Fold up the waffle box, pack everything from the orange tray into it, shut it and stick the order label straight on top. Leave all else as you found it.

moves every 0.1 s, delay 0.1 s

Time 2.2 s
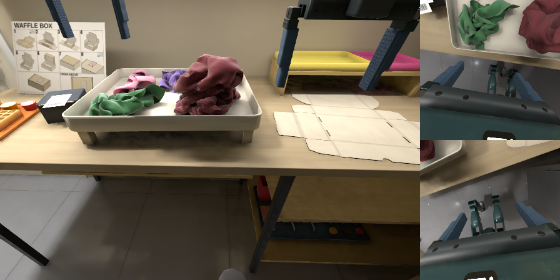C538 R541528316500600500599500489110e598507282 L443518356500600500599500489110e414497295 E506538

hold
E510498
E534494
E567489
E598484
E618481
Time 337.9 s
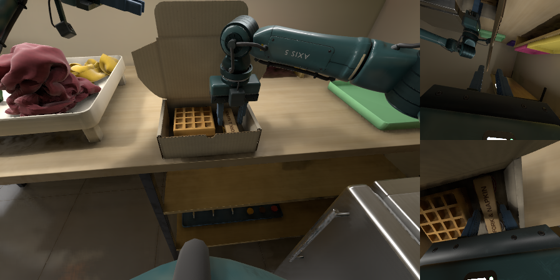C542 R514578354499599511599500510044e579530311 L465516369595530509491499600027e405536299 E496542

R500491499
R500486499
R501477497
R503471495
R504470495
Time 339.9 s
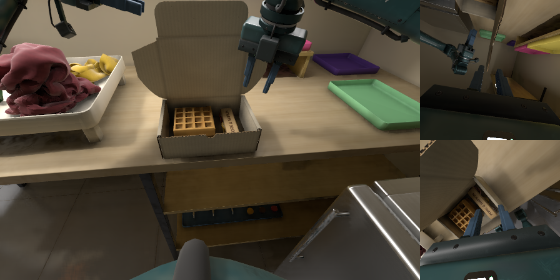C542 R528550351491597522588517457037e594520302 L465516369595530509491499600027e405536299 E496542

R514488499502516505500e512494490
R514488500502517505497
R512489505499515507500
R510489509497513510500
R509489512496513512500
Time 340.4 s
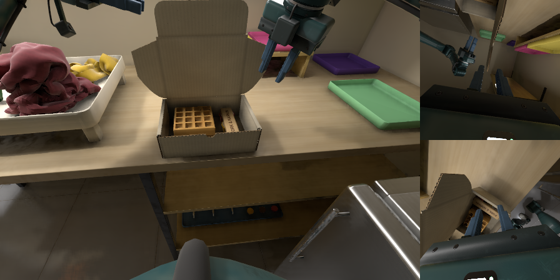C542 R535543353486596525569528433034e599518298 L465515369595530509491499600027e406536299 E496542

R509489512496513512500
R509489511496513512500
R510488511496513512497
R510488512496513512507
R509488512496513512500
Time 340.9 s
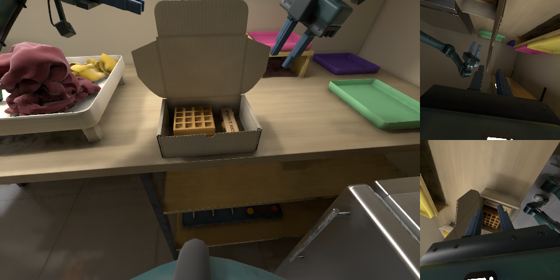C542 R540537359470592523543535417031e602520297 L465515369595531509491499600027e405536299 E496542

R509489512496513512500
R509489511496513512500
R509489511496513512500
R508489512495512511497
R502494513491508510500
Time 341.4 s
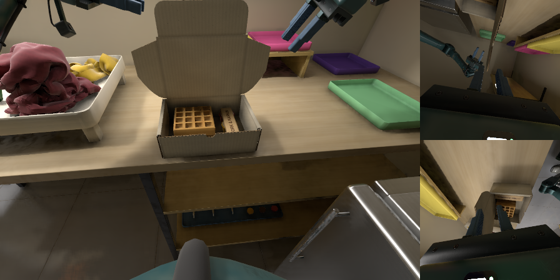C542 R545531366455586525513533407027e603521296 L465515369595531509491499600027e405536299 E496542

R494499514487504509500
R491502516485502508500
R492502515485501507500
R493502514486500507500
R493502514487501507503
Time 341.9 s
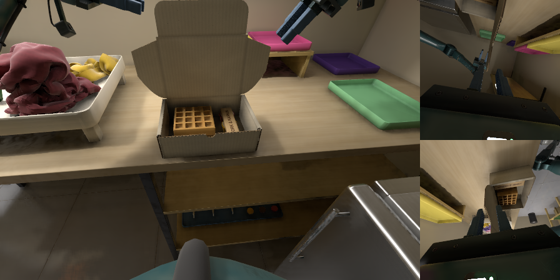C542 R542531373444582506506511401028e591520303 L465515369595531509491499600027e406536299 E496542

R495502509491501505500
hold
R501499500500500500495
hold
R500500501
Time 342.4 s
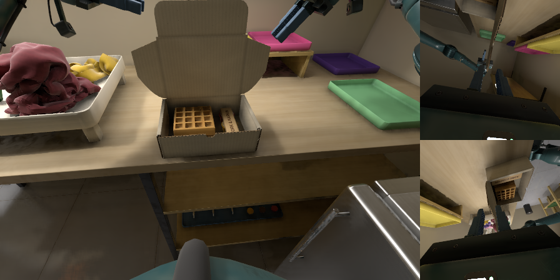C542 R540531376439579498505501400026e578518308 L465515369595531509491499600027e405536299 E496542

hold
hold
hold
R495506500 L507502501
R490512500 L514504501
R489515500 L517506502
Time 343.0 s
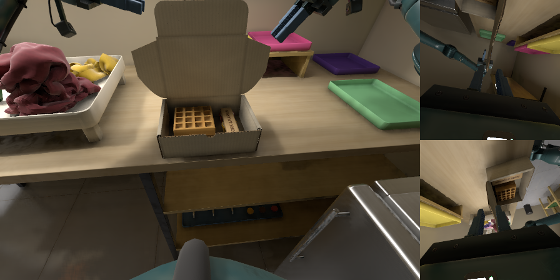C542 R540532376439579498505501400026e579519308 L466515369595530509491499600027e406536299 E496542

R489514499 L516505502
R489514499 L516505502
R490513500 L515504502
R494509500 L509503501
hold
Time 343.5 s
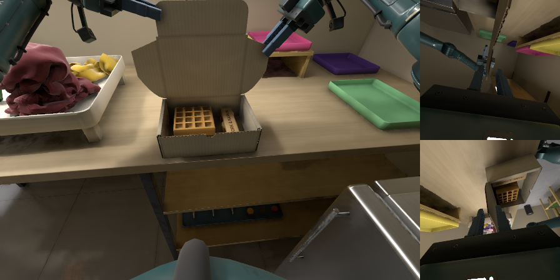C542 R534540376439579498505501400026e582524309 L475518370595531509491499600027e409538301 E496542

R500500500
R500500500500500500474 L500500500500500500473
L500500500
hold
hold
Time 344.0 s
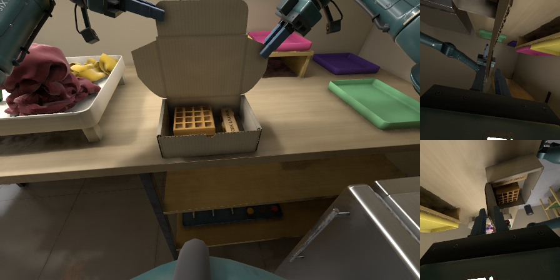C542 R533541376439579498505501400009e583525309 L475519370595531509491499600012e409538301 E496542

hold
hold
hold
hold
L500500498507500501500
L500500496513500501500
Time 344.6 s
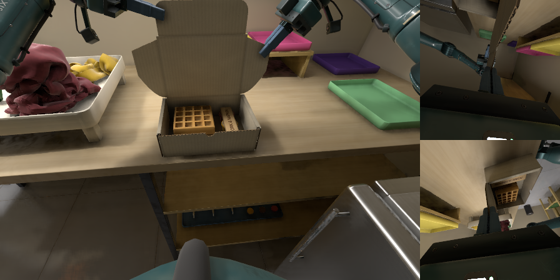C542 R533541376439579497505501400002e583525309 L475519370595531510491495599002e408539301 E496542

L500501494516500502500
L500501494516500502500
L500501494517500502500
L500502495517500502500
L500502495516500502500
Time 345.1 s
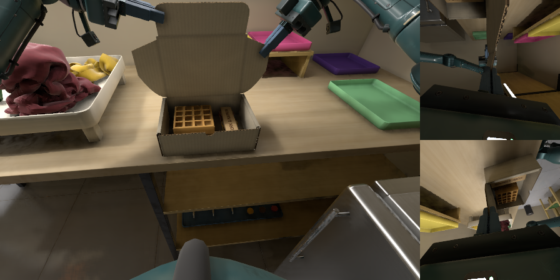C542 R533541376439579498505501400002e583525309 L476519367594529519491469595002e403543298 E496542

L500502495517500502500
L500503495517500502500
L500503496516500502500
L500503496516500502500
L500503496517500502500
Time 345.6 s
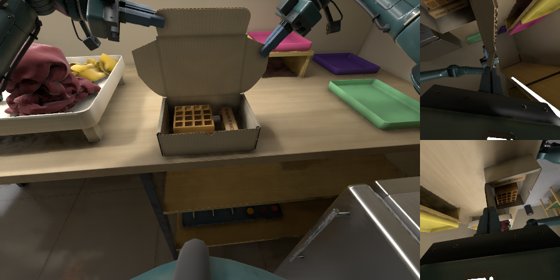C542 R533541376439579498505501400002e583525309 L476521364593524528492439579002e397550294 E496542

L500504496517500502500
L500504496517500502500
L500504497516500502500
L500504497516500502500
L500504497517500502500
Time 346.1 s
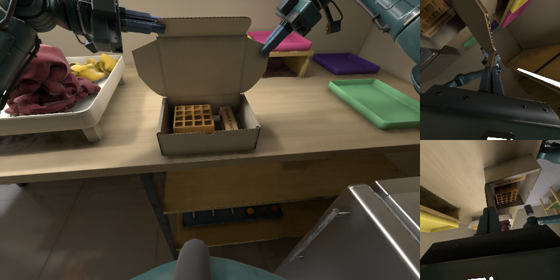C542 R533541376439579498505501400002e583525309 L476523362592518534495418557002e394556290 E496542

L500504498516500501500
L500503499510500501500
hold
hold
L499502499507499501500
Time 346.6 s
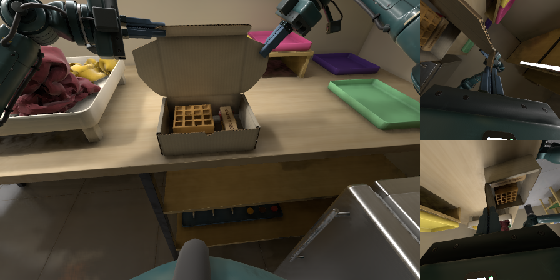C542 R533541376439579498505501400002e583525309 L476524361592514536496411545002e394560289 E496542

L499505498513499501500
L500506498516500501500
L500507499515500502500
R500500500 L500507499515500502500
L500508499515500502500
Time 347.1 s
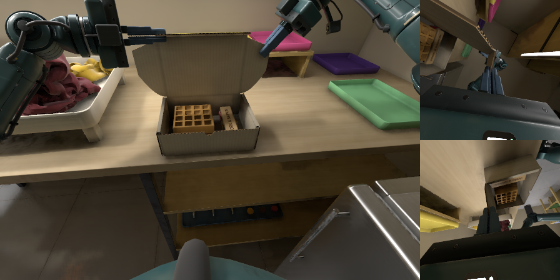C542 R533541376439579498505501400002e583525309 L476527361592507539498402522002e393565287 E496542

L500508500515499502500
L500507500515499502500
L500507501514500501500
L499507501514500501500
L499507501514499502500
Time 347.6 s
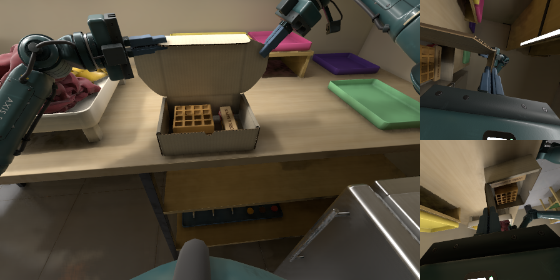C542 R533541376439579498505501400002e583525309 L476530360592497539501401490002e396574284 E496542

L500507501514499502500
L500507502515500502500
L500507503515500502500
L500507503514499501500
L500507502513499501500
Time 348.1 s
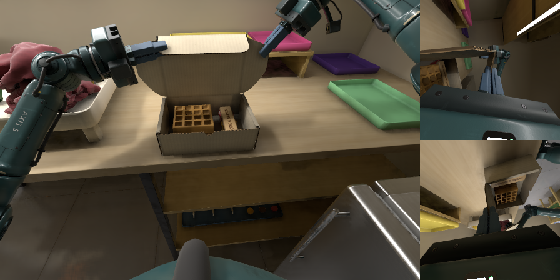C542 R533541376439579498505501400002e583525309 L476533361592488537504407462002e401581283 E496542

L500505502508499501500
hold
L500502501500500500500
hold
hold
L500498500492500499514
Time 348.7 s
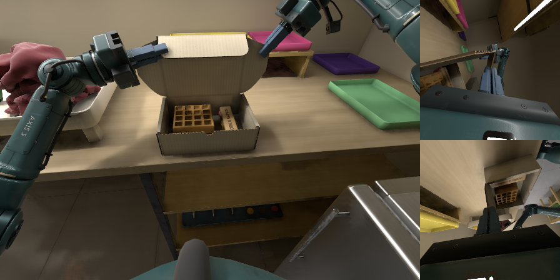C542 R533541376439579498505501400002e583525309 L476534362592486536504411455002e403583283 E496542

L501495499485500498516
L501493498482500498500
L500492498482500498519
L499492498483500498500e486482501
L498494499484500498513
